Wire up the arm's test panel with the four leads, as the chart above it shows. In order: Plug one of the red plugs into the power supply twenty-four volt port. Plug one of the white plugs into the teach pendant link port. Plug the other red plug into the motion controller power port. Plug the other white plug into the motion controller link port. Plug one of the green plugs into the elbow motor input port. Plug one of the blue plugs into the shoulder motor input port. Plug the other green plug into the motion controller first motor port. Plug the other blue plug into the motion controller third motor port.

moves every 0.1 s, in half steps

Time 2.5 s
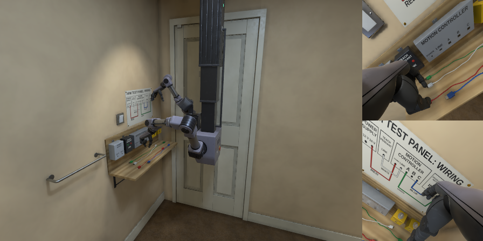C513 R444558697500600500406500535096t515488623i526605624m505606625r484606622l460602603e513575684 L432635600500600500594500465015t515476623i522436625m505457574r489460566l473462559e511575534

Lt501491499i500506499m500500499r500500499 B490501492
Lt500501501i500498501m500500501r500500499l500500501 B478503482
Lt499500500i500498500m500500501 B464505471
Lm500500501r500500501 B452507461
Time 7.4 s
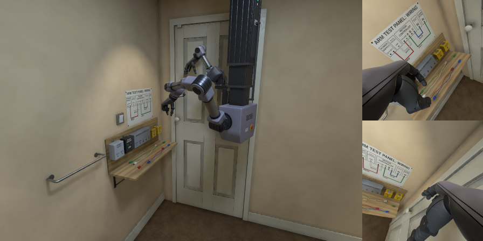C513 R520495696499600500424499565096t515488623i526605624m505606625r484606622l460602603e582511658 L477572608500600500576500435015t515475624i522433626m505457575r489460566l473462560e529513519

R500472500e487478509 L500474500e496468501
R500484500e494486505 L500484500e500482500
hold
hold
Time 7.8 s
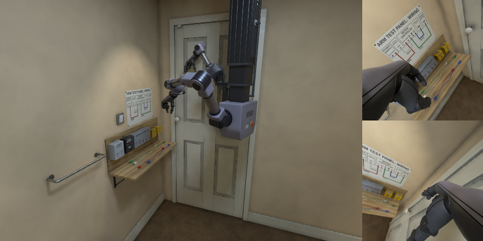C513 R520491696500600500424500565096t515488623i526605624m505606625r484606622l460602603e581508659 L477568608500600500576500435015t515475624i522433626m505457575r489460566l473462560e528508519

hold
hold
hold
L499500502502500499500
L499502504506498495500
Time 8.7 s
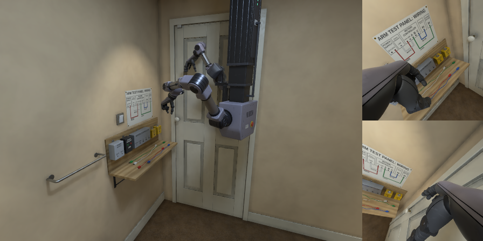C513 R520491696500600500424500565096t515488623i526605624m505606625r484606622l460602603e581508659 L477570611510599514581500441015t515475624i522433626m505457575r489460566l473462560e524512517

L499516525532484476500
L500518527538480471500
L499516531542476464500
L499516531544474457500
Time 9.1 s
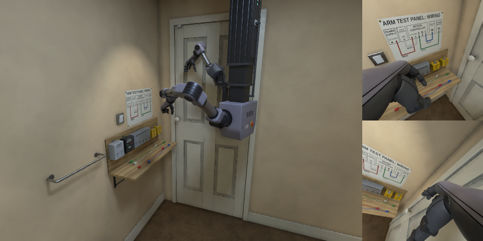C513 R520491696500600500424500565096t515488623i526605624m505606625r484606622l460602603e581508659 L477573618527586542588495454015t515475624i522433626m505457575r489460566l473462560e516522511

L499516533546472451500
L497512532549470448500
L493510529550468442500
L490510526553466434500
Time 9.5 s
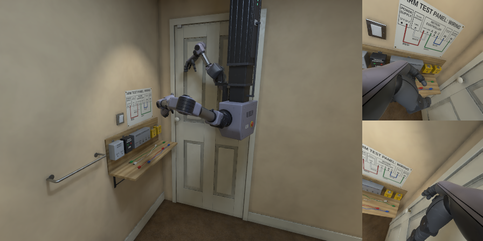C513 R520491696500600500424500565096t515488623i526605624m505606625r484606622l460602603e581508659 L477575626542551575591472468015t515475624i522433626m505457575r489460566l473462560e506540506

L487510523554466428500
L484508518556466423500
L480508513556466416500
L476512505558466411500
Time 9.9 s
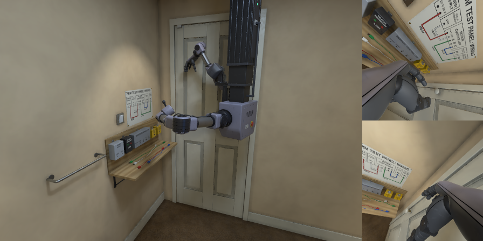C513 R520491696500600500424500565096t515488623i526605624m505606625r484606622l460602603e581508659 L473574630534493594571436470015t515475624i522433626m505457575r489460566l473462560e501566502

L471518500558468409500
L467524492559470405500e514642502
L465530485560474401500e527638508
L466536480561476399500
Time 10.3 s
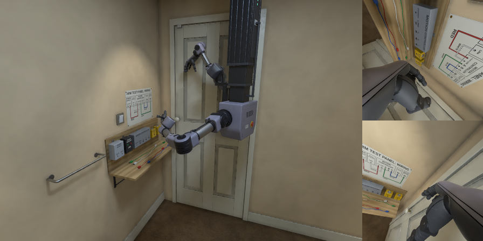C513 R520491696500600500424500565096t515488623i526605624m505606625r484606622l460602603e581508659 L464578628491444583526419448015t515475624i522433626m505457575r489460566l473462560e503595502

L466546475563478400500
L465552471564478404500
L464562467565476407500
L466572459564474410500
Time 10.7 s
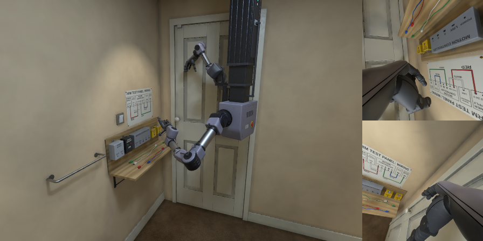C513 R520491696500600500424500565096t515488623i526605624m505606625r484606622l460602603e581508659 L455589620437439548488446417015t515475624i522433626m505457575r489460566l473462560e515622507

L468580453563472419500
L472588446562466424500e588590540
L477596443558462431500e587574538
L483600437553460439500
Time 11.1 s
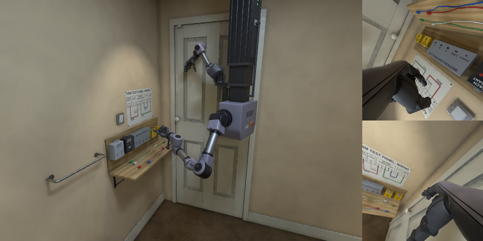C513 R520491696500600500424500565096t515488623i526605624m505606625r484606622l460602603e581508659 L448609607405470507495493400015t515475624i522433626m505457575r489460566l473462560e533641515

L493606438552458444500
Re503498497 L505604439546460451500
L513604441543458452500
L522596446539460459500
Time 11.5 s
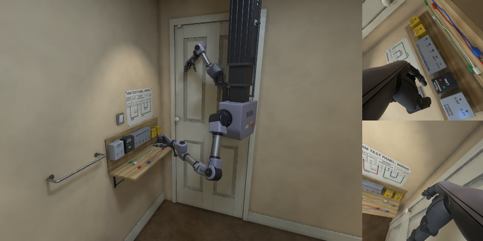C513 R520491695500600500424500565096t515488623i526605624m505606625r484606622l460602603e581508659 L449632593404508475527522406015t515475624i522433626m505457575r489460566l473462560e551651523

L530590455536462463500
L531576459530466469500
L531568465527470472500
L531558474521474479500
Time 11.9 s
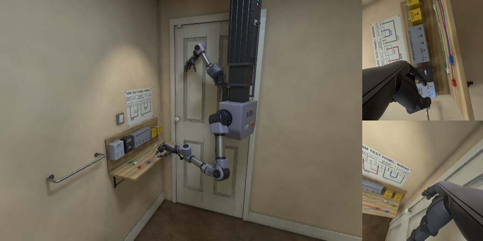C513 R520491696500600500424500565096t515488623i526605624m505606625r484606622l460602603e581508659 L456649585416535458553532421015t515475624i522433626m505457575r489460566l473462560e565655531

L528548477518478482500
L523536484512482487500
L516522488509488490500
L510514495506492495500
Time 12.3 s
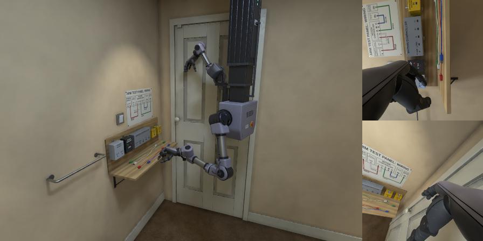C513 R520491696500600500424500565096t515488623i526605624m505606625r484606622l460602603e581508659 L461656581425546453564534431015t515475624i522433626m505457575r489460566l473462560e572656535

hold
hold
hold
hold
L487500502501496496500
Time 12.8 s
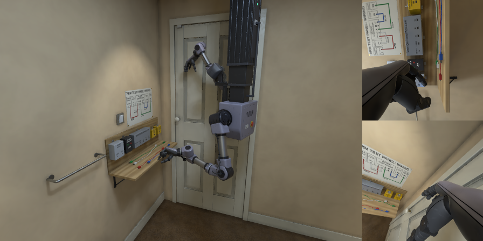C513 R520491696500600500424500565096t515488623i526605624m505606625r484606622l460602603e581508659 L461656581425546452565534432015t515475624i522433626m505457575r489460566l473462560e572656536

L471502506502490492500
L448504514503482490500
L432508518504476487500
L415510521506472485500
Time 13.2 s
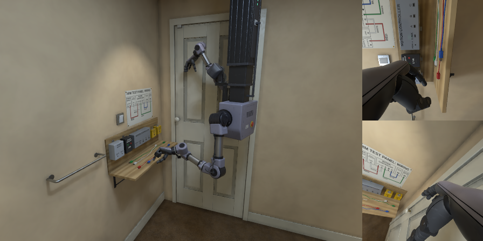C513 R520491696500600500424500565096t515488623i526605624m505606625r484606622l460602603e581508659 L450658584437553444576530442015t515475624i522433626m505457575r489460566l473462560e562659546

L408508523507472483500
L402508521507470483500
L404508522505470483500
L409512519505470485500
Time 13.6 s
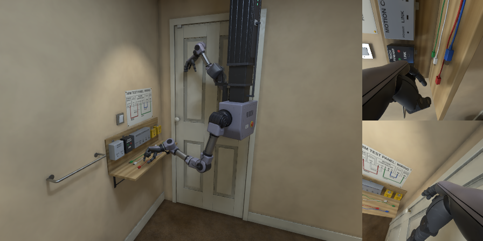C513 R520491696500600500424500565096t515488623i526605624m505606625r484606622l460602603e581508659 L431660588457562435590522461015t515475624i522433626m505457575r489460566l473462560e540658563

L415516519506472485500
L438516513505480489500
L458514508502486492500
L482510503501492496500
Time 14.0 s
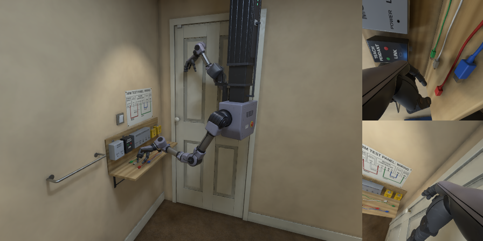C513 R520491696500600500424500565096t515488623i526605624m505606625r484606622l460602603e581508659 L420664590471567432595516475015t515475624i522433626m505457575r489460566l473462560e525651574

hold
hold
L500500500
hold
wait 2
